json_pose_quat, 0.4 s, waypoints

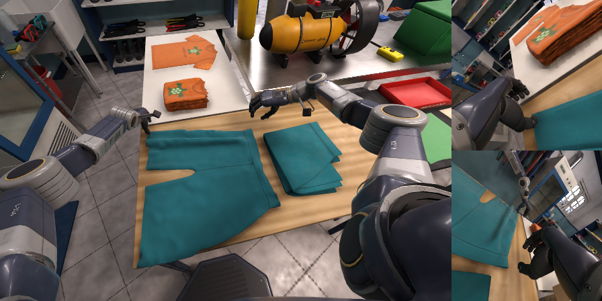R 640 -278 905, 19 34 -92, 25 89 38, 31, tips 15 24 124, 21 70 125, 4 70 125, -13 70 122, -28 73 109. L 769 196 821, 14 0 -99, -99 0 -14, 51, tips 15 -14 124, 21 -80 125, 4 -80 126, -13 -81 122, -28 -83 110. Base. Camera 116 -27 1442, 57 -12 -81, -22 -98 -1
{"right": {"position": [0.640, -0.278, 0.905], "rotation": [0.073, 0.142, 0.970, 0.184], "gripper": 0.031, "thumb": [0.015, 0.024, 0.124], "index": [0.021, 0.070, 0.125], "middle": [0.004, 0.070, 0.125], "ring": [-0.013, 0.070, 0.122], "little": [-0.028, 0.073, 0.109]}, "left": {"position": [0.769, 0.196, 0.821], "rotation": [0.050, -0.706, 0.705, -0.052], "gripper": 0.051, "thumb": [0.015, -0.014, 0.124], "index": [0.021, -0.080, 0.125], "middle": [0.004, -0.080, 0.126], "ring": [-0.013, -0.081, 0.122], "little": [-0.028, -0.083, 0.110]}, "base": [0.000, 0.000, 0.000]}

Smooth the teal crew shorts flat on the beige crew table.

{"right": {"index": [0.021, 0.069, 0.125], "middle": [0.004, 0.069, 0.125], "little": [-0.027, 0.072, 0.109]}, "left": {"position": [0.789, 0.193, 0.818], "rotation": [0.049, -0.702, 0.708, -0.051], "thumb": [0.015, -0.015, 0.124], "little": [-0.028, -0.082, 0.110]}}
